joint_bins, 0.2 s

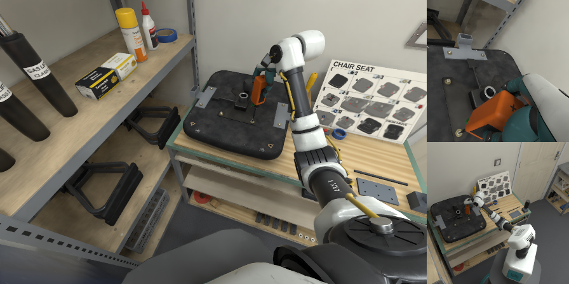R joints 40 33 96 37 -95 1, 562 -401 272, 3 2 -100, 100 8 3, 36, tips 15 20 124, 24 70 126, 7 71 125, -10 43 56, -22 42 51. Torso joints 381. Base. Head -20 50. Camera 73 -31 677, 59 -22 -78, -34 -94 0

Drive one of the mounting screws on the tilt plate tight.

128 128 128 128 128 128 56 128 128 128 128 128 128 128 128 128 128 128 128 128 128 128 128 128 128 128 128 128
